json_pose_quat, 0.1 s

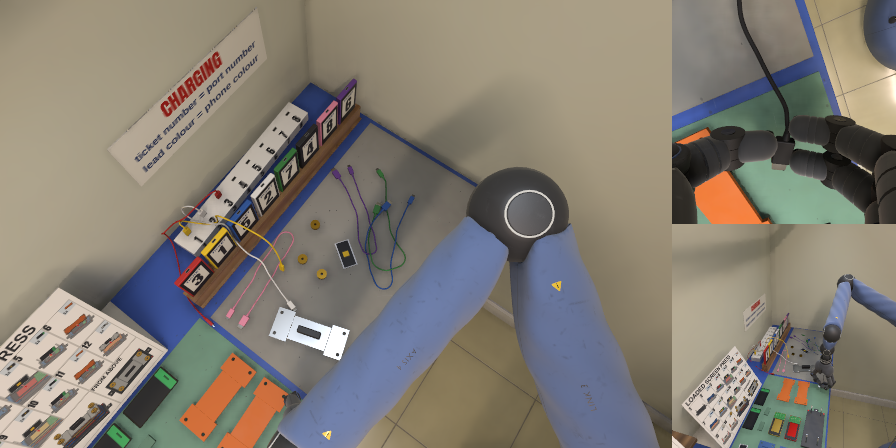R 491 -545 861, 0 0 -100, -30 96 0, 9, tips 0 -17 158, 15 13 160, -15 16 160. Base. Camera 427 -610 1880, -8 -35 -94, -98 19 1
{"arm": {"position": [0.491, -0.545, 0.861], "rotation": [0.000, 0.149, -0.989, 0.000], "gripper": 0.009, "thumb": [0.000, -0.017, 0.158], "index": [0.015, 0.013, 0.160], "middle": [-0.015, 0.016, 0.160]}, "base": [0.000, 0.000, 0.000]}

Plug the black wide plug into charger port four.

{"arm": {"position": [0.490, -0.545, 0.868], "rotation": [0.001, 0.148, -0.989, -0.001], "gripper": 0.000, "thumb": [0.000, -0.014, 0.156], "index": [0.015, 0.011, 0.159], "middle": [-0.015, 0.012, 0.159]}}
